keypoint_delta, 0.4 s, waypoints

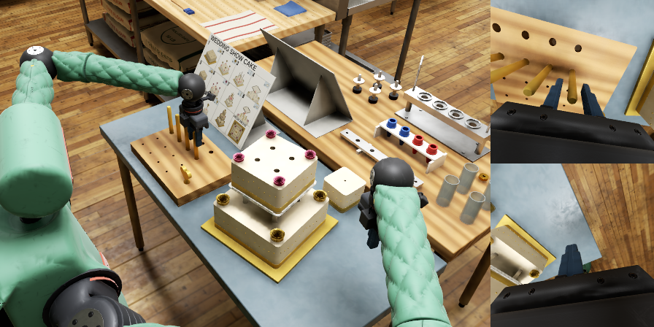R 312 888 729, 0 100 0, 36 0 -93, 0. L -159 1026 1285, 0 100 0, 58 0 -81, 36. Base. Camera 1151, 1 66 75, 100 -1 0

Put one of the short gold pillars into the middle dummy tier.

R500498500501500500501500500 L501499499478499530520499472 B500500500
